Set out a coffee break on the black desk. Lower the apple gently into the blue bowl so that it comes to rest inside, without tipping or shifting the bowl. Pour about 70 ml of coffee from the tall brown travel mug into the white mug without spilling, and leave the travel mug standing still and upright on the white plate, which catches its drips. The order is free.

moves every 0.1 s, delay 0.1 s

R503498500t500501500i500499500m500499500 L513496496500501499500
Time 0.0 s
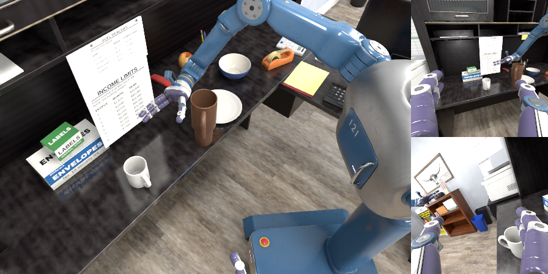C553 R468685406460505409417540539126t500425646i512574647m488574647e543615452 L503658283441506581581511558126t500575645i512426647m488426647e615624220

R503494513503503496500t500512500i500488500m500488500
R506488526506507490500
R512489539508511483500t500511499i500489499m500489499 L514495497
R517496548509515479500t500507499i500490499m500490499
R518504552510518478500t500506500i500496500m500496500
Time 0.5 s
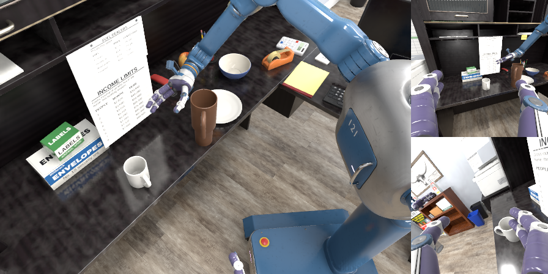C553 R471683420450524417434552555103t500439645i512559647m488559647e559607468 L503659283442506582582510557126t500575645i512426647m488426647e612619221

R517509550509518480500t500506500i500495500m500495500
R514511544508516484500t500503500i500499500m500499500
R512512537507514487500t500503502i500491501m500491501
R511510529506511491500t500501500i500497500m500497500
R512507520505508494500t500501500
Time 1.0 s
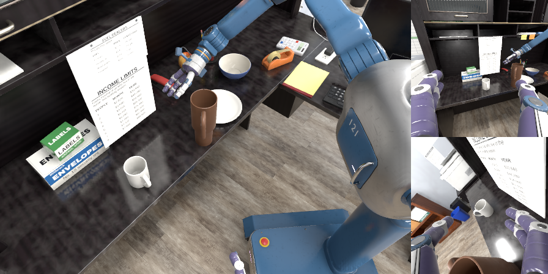C553 R474690441439547437466556575090t500444647i512552647m488552647e579612484 L503659283442506582582510557126t500575645i512426647m488426647e612619221

R511503512504505496500t500513500i500491500m500491500
R510499507t500500499i500501500m500501500
Rt500499499
Rt500495499
hold
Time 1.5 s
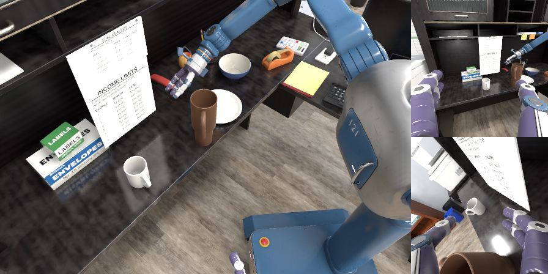C553 R475693443437551441471554579089t500446645i512552647m488552647e581614485 L503659283442506581582510557126t500575645i512426647m488426647e612619221

hold
R511494504
R513493504
R514493504
hold
hold
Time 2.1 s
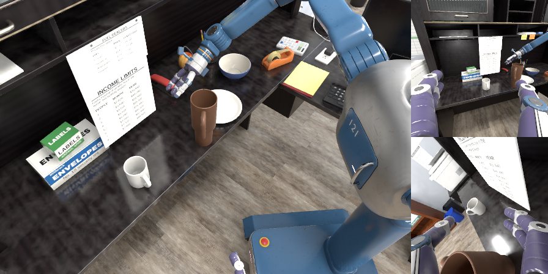C553 R475692443437551441471555578089t500446645i512552647m488552647e583615486 L503659283442506581582510557126t500575645i512426647m488426647e612619221

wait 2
R511497506501501499500
R509504514503505497500
R506513527505511493500
R504522542508518490500
R504529557511525489500
